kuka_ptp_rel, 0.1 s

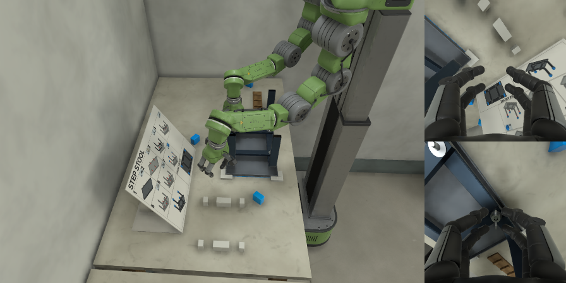R joints -41 -11 60 47 140 118 -143, 401 83 922, 0 0 -100, 81 -58 0, 22, tips 18 -19 147, 18 18 146, -18 19 147, -18 -19 146. L joints 33 -9 60 60 61 -137 -111, 468 403 1003, 13 -11 -99, 67 74 0, 37, tips 18 26 146, 18 -27 146, -18 -26 146, -18 27 146. Torso joints 840. Base. Camera 384 1127 1874, 8 -70 -71, -100 -8 -4

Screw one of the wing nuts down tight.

R: PTP_REL {A1 0.05, A2 0.03, A3 -0.03, A4 -0.02, A5 -0.02, A6 0.02, A7 0.19}
R: GRIP(12.4)
L: GRIP(36.9)
